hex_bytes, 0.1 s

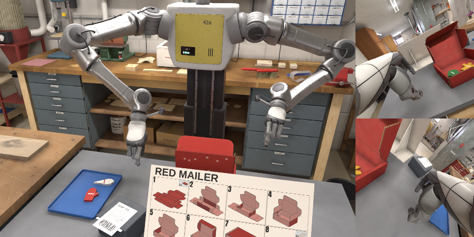R -148 637 962, 0 100 1, -14 1 -99, 32, tips 14 17 128, 16 85 129, 7 47 79, -11 44 71. L 336 573 980, -26 89 -37, 18 42 89, 34, tips 13 -16 134, 16 -86 136, 7 -47 81, -11 -44 72. Base. Camera 1568, 0 43 90, 100 1 0

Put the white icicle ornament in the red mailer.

6F587A83E7F77FD812AEE80C8257DF8047E27E4800800800800800800800800800800800800AD3800800800800800800800800800800800800800800800
